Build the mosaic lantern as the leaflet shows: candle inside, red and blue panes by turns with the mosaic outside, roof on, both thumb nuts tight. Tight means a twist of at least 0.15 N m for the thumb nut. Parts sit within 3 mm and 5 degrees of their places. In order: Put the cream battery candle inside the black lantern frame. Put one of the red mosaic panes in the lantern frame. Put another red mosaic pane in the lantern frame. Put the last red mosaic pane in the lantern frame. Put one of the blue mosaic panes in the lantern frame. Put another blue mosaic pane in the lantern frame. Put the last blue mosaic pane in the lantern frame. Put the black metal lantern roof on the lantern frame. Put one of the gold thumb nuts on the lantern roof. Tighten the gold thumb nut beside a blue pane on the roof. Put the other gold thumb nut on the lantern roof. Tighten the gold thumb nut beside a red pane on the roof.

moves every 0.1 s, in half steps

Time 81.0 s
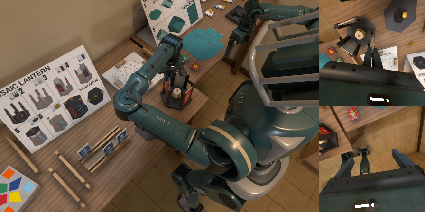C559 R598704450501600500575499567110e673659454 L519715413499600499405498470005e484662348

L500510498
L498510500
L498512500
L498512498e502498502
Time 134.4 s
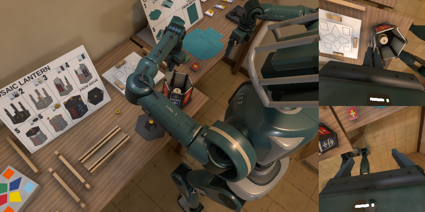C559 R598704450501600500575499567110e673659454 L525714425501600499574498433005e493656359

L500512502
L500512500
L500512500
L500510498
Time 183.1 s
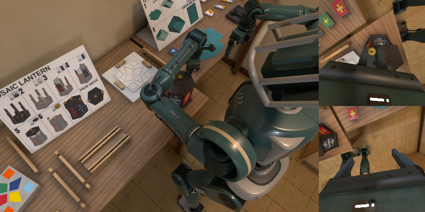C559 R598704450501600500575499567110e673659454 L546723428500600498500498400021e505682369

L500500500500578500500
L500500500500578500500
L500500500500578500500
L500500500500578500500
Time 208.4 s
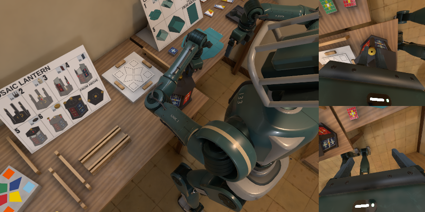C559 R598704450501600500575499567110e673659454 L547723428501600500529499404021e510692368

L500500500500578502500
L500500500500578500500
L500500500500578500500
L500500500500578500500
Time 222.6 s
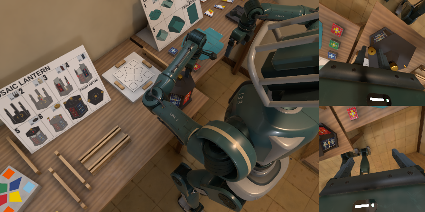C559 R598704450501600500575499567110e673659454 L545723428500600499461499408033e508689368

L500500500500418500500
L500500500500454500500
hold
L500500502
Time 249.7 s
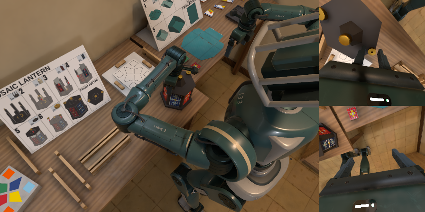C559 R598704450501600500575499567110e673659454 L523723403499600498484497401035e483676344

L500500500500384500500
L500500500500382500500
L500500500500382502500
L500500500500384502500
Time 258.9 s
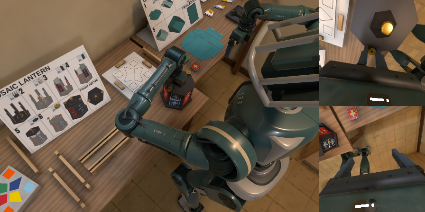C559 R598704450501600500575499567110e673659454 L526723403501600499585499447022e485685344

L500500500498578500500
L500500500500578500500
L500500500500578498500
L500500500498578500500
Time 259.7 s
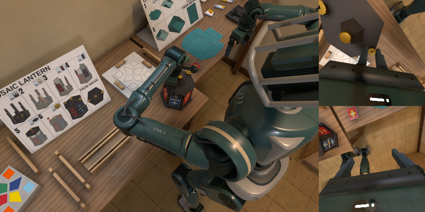C559 R598704450501600500575499567110e673659454 L523723403499600497474497403022e484682344

L500500500498578500500
L500500500500578500500
L500500500500578500500
L500500500500578500500
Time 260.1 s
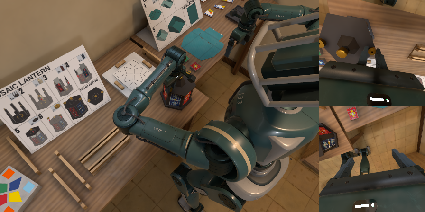C559 R598704450501600500575499567110e673659454 L522723404498600498424497435022e484680344

L500500500498578500500
L500500500498578500500
L500500500500578500500
L500500500500578500500
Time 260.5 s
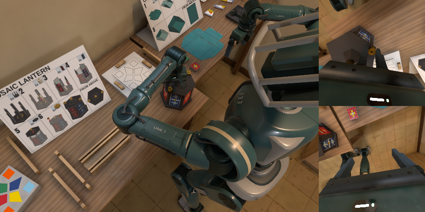C559 R598704450501600500575499567110e673659454 L522723406497600499401497489022e483679344

L500500500498568500500
L500500500500538500500
hold
hold
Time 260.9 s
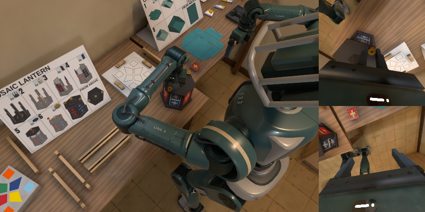C559 R598704450501600500575499567110e673659454 L522723406497600500401497514022e483678344

L500500500500500500515
L500500500500500500513
hold
hold
hold
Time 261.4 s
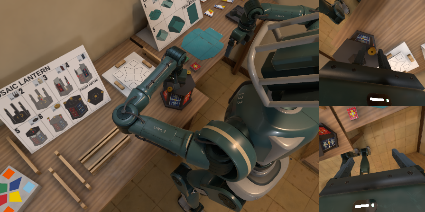C559 R598704450501600500575499567110e673659454 L522723406497600500401497514035e483678344

L500500500500486500500
L500500500500440500500
L500500500502400500500
L500500500502386500500
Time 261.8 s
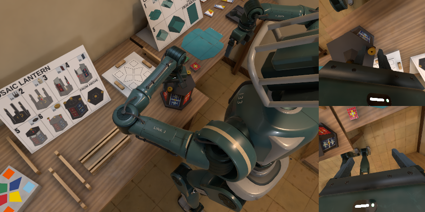C559 R598704450501600500575499567110e673659454 L522723405497600499404497472035e483679344

L500500500500384500500
L500500500500384502500
L500502500500382502500
L500500500502382500500
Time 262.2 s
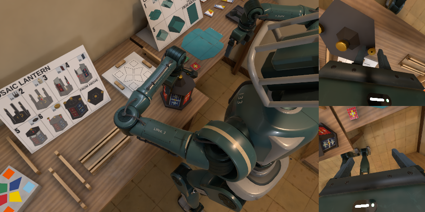C559 R598704450501600500575499567110e673659454 L522723403498600497462496408035e484683344

L500500500502382500500
L500500500500384500500
L502500500500384500500
L502500500500384500500
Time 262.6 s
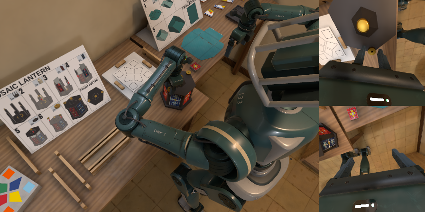C559 R598704450501600500575499567110e673659454 L525723403501600497548497412035e486686344

L500500500500382502500
L498500502502382502500
L500500502502398500500
L502500498500444500500
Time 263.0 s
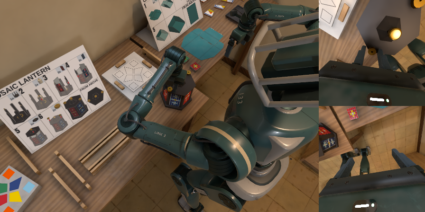C559 R598704450501600500575499567110e673659454 L526723404502600499598498479035e487691344

L500500498500484500500
L500500500500498500500
hold
hold
L500500500500500500494
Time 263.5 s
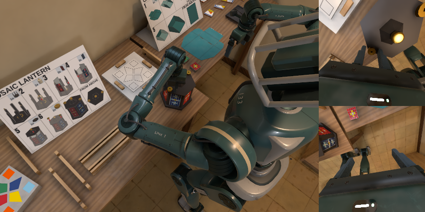C559 R598704450501600500575499567110e673659454 L527723404502600499599498487035e487691344

hold
hold
L500500500500500500494
hold
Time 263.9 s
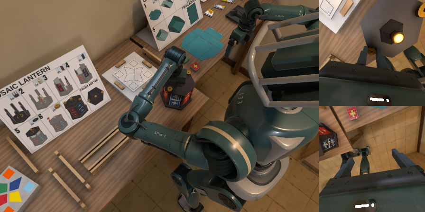C559 R598704450501600500575499567110e673659454 L527723404502600499599498487023e487691344

L500500500500500500494
hold
L500500500500500500494
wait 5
L500500500500510500500
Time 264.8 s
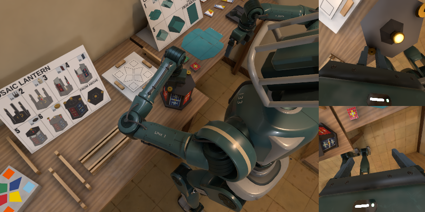C559 R598704450501600500575499567110e673659454 L526723404502600499599498487022e487691344

L500500500500540500500
L500500500498568500500
L500500500498576500500
L500500500500578500500
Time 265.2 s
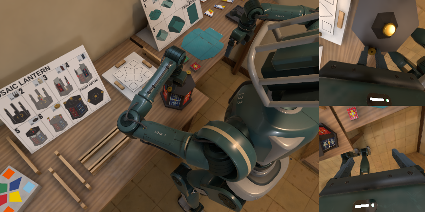C559 R598704450501600500575499567110e673659454 L526723403501600498585498447022e487689344

L500500500500578498500
L500500500498578500500
L500500500498578500500
L500500500500576500500
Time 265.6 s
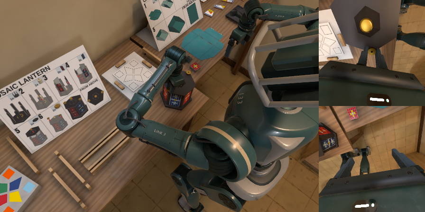C559 R598704450501600500575499567110e673659454 L524723403500600497539497408022e486686344

L500500500500576500500
L500500500500578500500
L500500500498578500500
L500500500498578500500
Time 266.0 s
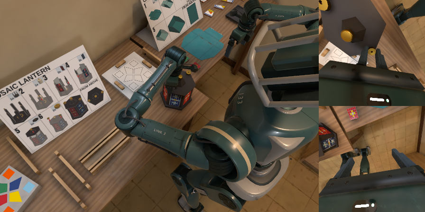C559 R598704450501600500575499567110e673659454 L523723403499600497481497402022e485684344

L500500500498578500500
L500500500500578500500
L500500500500578500500
L500500500498578500500
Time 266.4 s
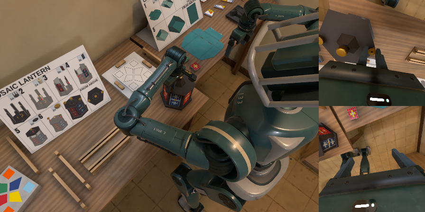C559 R598704450501600500575499567110e673659454 L522723404497600498429496430022e484682344

L500500500498576500500
L500500500500576500500
L500500500500578498500
L500500500498578500500
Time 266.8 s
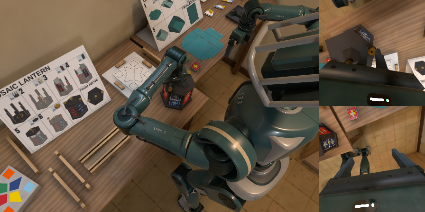C559 R598704450501600500575499567110e673659454 L522723406497600499402496482022e484681344

L500500500498568500500
L500500500500538500500
hold
hold
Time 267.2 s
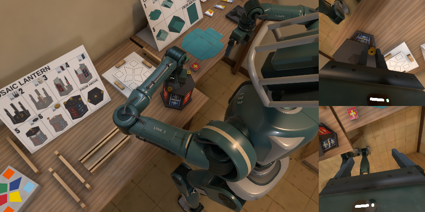C559 R598704450501600500575499567110e673659454 L522723406496600499401496514022e484680344

L500500500500500500514
L500500500500500500513
hold
hold
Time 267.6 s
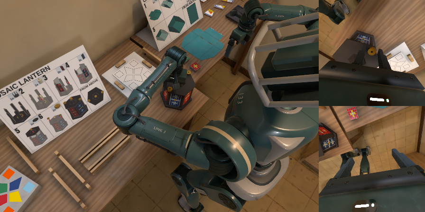C559 R598704450501600500575499567110e673659454 L522723406496600499401496514035e484680344

hold
L500500500500486500500
L500500500500440500500
L500500500502400500500
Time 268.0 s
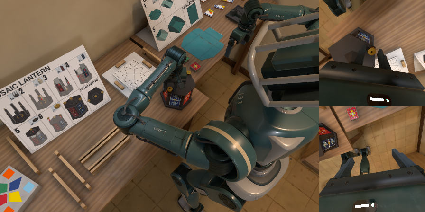C559 R598704450501600500575499567110e673659454 L521723406497600499402496482035e484680344

L500500500502386500500
L500500500500384500500
L500500502500382502500
L502500500500384502500
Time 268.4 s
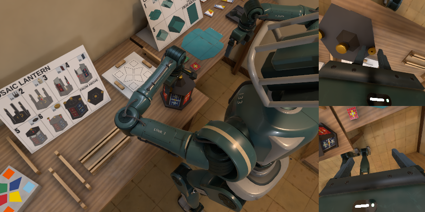C559 R598704450501600500575499567110e673659454 L522723404498600497442496418035e485684344

L500500498502384500500
L500500500502382500500
L500502500500382500500
L500500500500384500500
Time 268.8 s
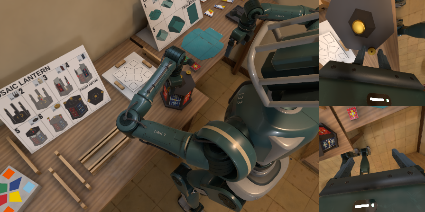C559 R598704450501600500575499567110e673659454 L524723403501600497539497408035e486688344

L500500500500384500500
L500500500500384502500
L502502500500384502500
L500500502502398500500
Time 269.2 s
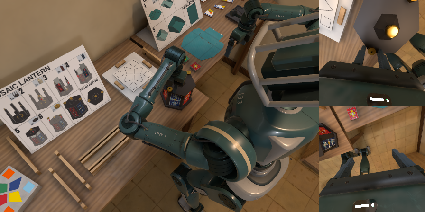C559 R598704450501600500575499567110e673659454 L526723404502600499596498471035e488692344

L500500502502442500500
L500500500500482500500
hold
hold
hold
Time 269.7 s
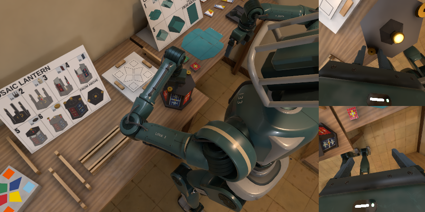C559 R598704450501600500575499567110e673659454 L527723404502600499599498487035e489694344

L500500500500500500494
hold
L500500500500500500494
hold
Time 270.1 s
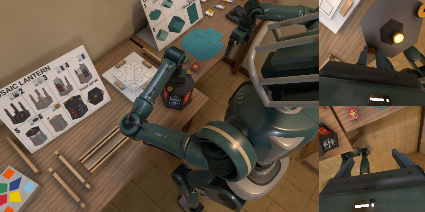C559 R598704450501600500575499567110e673659454 L527723404502600499599498487024e489694344

L500500500500500500494
hold
hold
hold
L500500498500500500494
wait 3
L500500500500510500500
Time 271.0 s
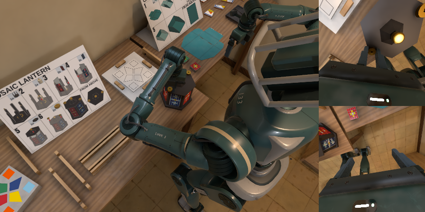C559 R598704450501600500575499567110e673659454 L526723404502600500599498487022e489694344

L500500500500540500500
L500500500498568500500
L500500498498576500500
L500500498500576500500
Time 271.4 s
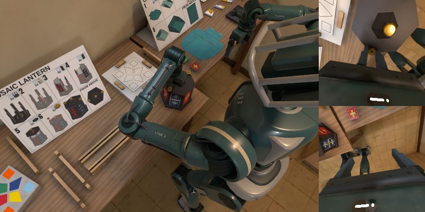C559 R598704450501600500575499567110e673659454 L526723403502600498584497447022e488691344

L500500498500578500500
L500500500498578500500
L500500500498578500500
L500500500500578500500
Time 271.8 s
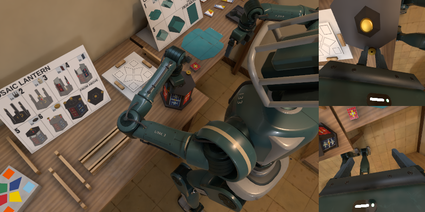C559 R598704450501600500575499567110e673659454 L525723403501600497540497408022e487689344

L500500500500578500500
L500500500500578500500
L500500500498578500500
L500500500498578500500
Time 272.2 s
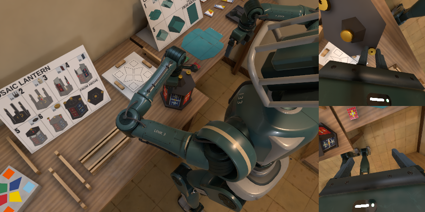C559 R598704450501600500575499567110e673659454 L523723403499600497481496402022e486686344

L500500500500578500500
L500500500500578500500
L500500500498576500500
L500500500498576500500
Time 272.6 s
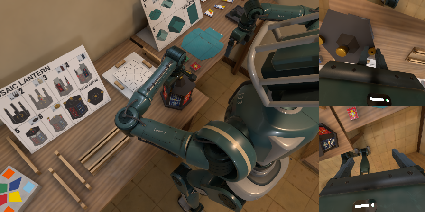C559 R598704450501600500575499567110e673659454 L522723404497600497429496430022e485684344

L500500500500578500500
L500500500500578500500
L500500500500578500500
L500500500498578500500
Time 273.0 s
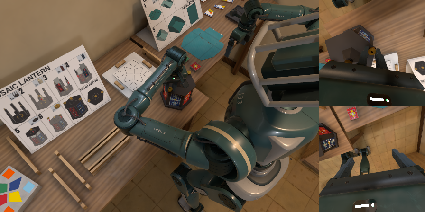C559 R598704450501600500575499567110e673659454 L522723405496600499403496474022e484682344

L500500500498568500500
L500500500500538500500
hold
hold
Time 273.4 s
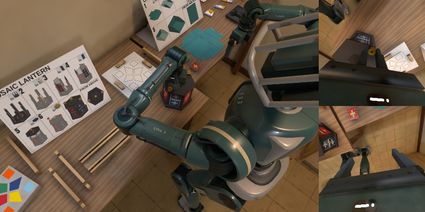C559 R598704450501600500575499567110e673659454 L522723406496600500401496513022e484681344

L500500500500500500515
L500500500500500500513
hold
hold
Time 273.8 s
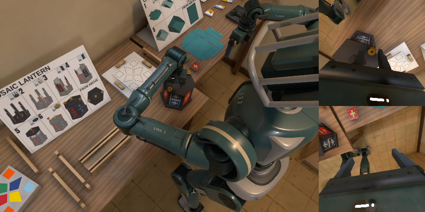C559 R598704450501600500575499567110e673659454 L522723406496600499401496514035e484681344

hold
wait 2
L500500500500486500500
L500500500500440500500
L500500500502400500500
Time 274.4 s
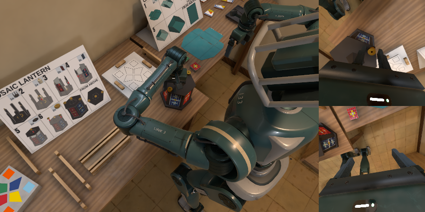C559 R598704450501600500575499567110e673659454 L522723406496600499400496493035e484682344

L500500500502386500500
L500500500500384500500
L500500500500382500500
L500500500500382502500
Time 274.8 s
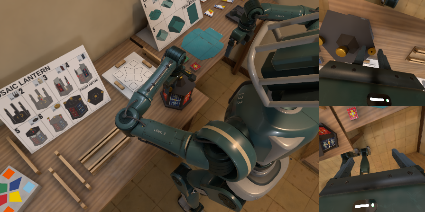C559 R598704450501600500575499567110e673659454 L522723404498600497442496418035e485685344

L500500500500384502500
L500500500500384500500
L500500500502382500500
L500500500502382502500
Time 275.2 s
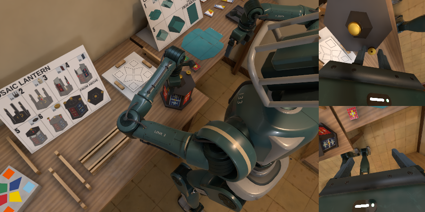C559 R598704450501600500575499567110e673659454 L524723403501600497528496404035e487689344

L502500500500384502500
L502500502500384500500
L500500502502382500500
L500500500502396500500
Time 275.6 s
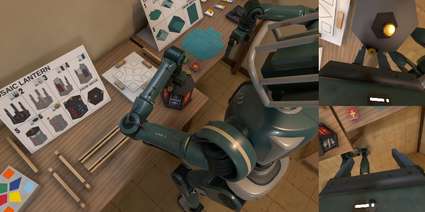C559 R598704450501600500575499567110e673659454 L526723404502600499592497462035e489694344

L500502498500442500500
hold
L500500500
hold
hold
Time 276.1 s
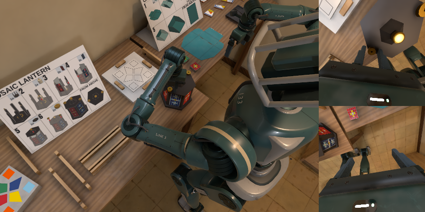C559 R598704450501600500575499567110e673659454 L527723404503600499599497487035e490696344

L500500500500500500494
hold
L500500500500500500494
hold
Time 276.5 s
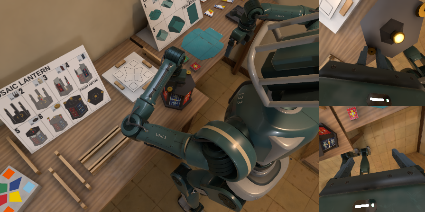C559 R598704450501600500575499567110e673659454 L527723404502600499599497487023e490696344

L500500500500500500494
hold
hold
hold
L502500500500500500494
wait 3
L502500500500510500500
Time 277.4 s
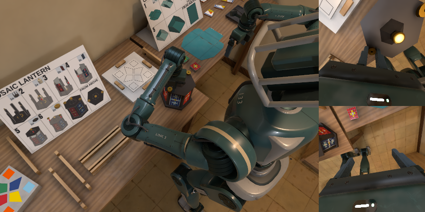C559 R598704450501600500575499567110e673659454 L526723404502600499599498487022e490696344

L500500500500540500500
L500500500500568500500
L500500500498576500500
L500500500498578500500
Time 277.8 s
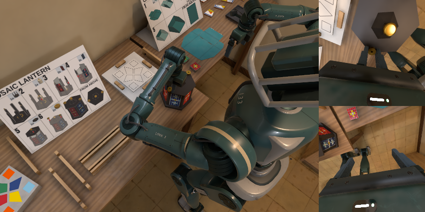C559 R598704450501600500575499567110e673659454 L526723403502600498585497447022e488693344

L500500500500578498500
L500500500500578498500
L500500500498578500500
L500500500498578500500
